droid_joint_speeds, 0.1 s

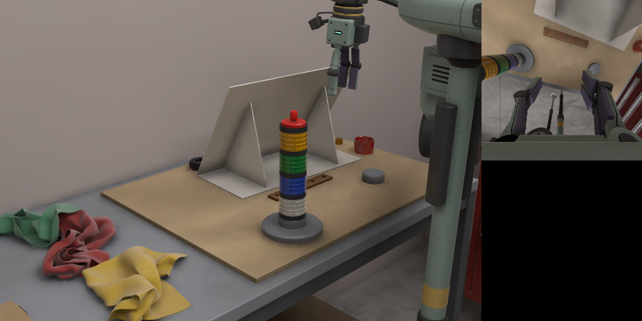R joints 59 109 -46 125 -49 108 54, 499 61 288, 6 3 -100, 47 -88 0, 70. Torso joints 583. Base. Camera -564 902 613, 82 -45 -35, -49 -87 -2

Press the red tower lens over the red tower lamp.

[0.59, -0.09, -0.20, -0.11, -0.25, -0.11, -0.82, 0.42, -0.014, 0.000, 0.000, 0.00]
